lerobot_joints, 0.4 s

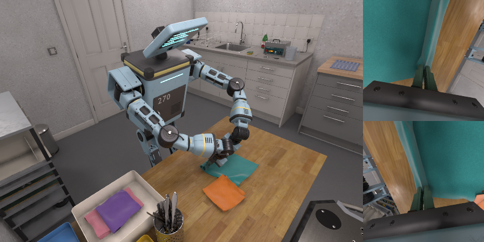R joints 70 -1 -79 49 80 -96 -42, 409 -8 793, -50 0 -87, 87 1 -50, 5. L joints 87 20 -114 70 110 -77 -45, 401 149 792, -50 0 -87, -87 -1 50, 6. Torso joints 495. Base. Camera 917 -710 1651, -61 58 -54, 71 70 -4
{"right_j1.pos": 69.9, "right_j2.pos": -0.7, "right_j3.pos": -79.2, "right_j4.pos": 49.2, "right_j5.pos": 80.2, "right_j6.pos": -96.3, "right_j7.pos": -41.7, "right_grip.pos": 4, "left_j1.pos": 87.5, "left_j2.pos": 20.3, "left_j3.pos": -114.2, "left_j4.pos": 69.9, "left_j5.pos": 109.9, "left_j6.pos": -77.2, "left_j7.pos": -44.8, "left_grip.pos": 5, "t1.pos": 495.0, "forward.pos": 0.0, "left.pos": 0.0, "turn_left.pos": 0.0}

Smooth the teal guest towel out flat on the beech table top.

{"right_j1.pos": 70.6, "right_j2.pos": 2.0, "right_j3.pos": -78.0, "right_j4.pos": 55.8, "right_j5.pos": 81.0, "right_j6.pos": -98.8, "right_j7.pos": -37.8, "right_grip.pos": 6, "left_j1.pos": 89.8, "left_j2.pos": 22.4, "left_j3.pos": -113.3, "left_j4.pos": 74.4, "left_j5.pos": 109.9, "left_j6.pos": -78.5, "left_j7.pos": -42.5, "left_grip.pos": 5, "t1.pos": 495.0, "forward.pos": -0.1, "left.pos": 0.0, "turn_left.pos": 0.0}
